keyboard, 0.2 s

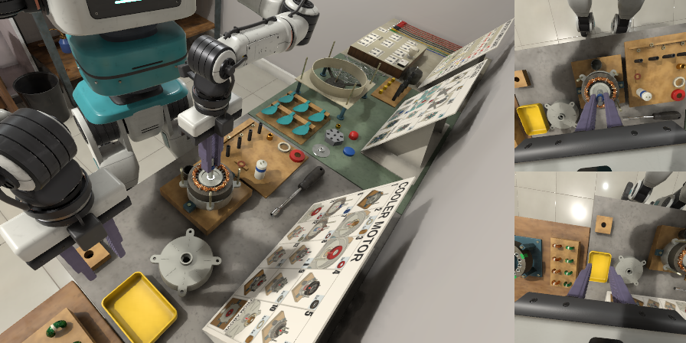R -187 483 189, 0 100 0, 64 0 77, 40. L -39 516 443, 0 100 0, 64 -1 77, 18. Base. Camera 654, 10 76 64, 99 -13 0

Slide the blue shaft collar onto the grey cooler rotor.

L> f23 x8
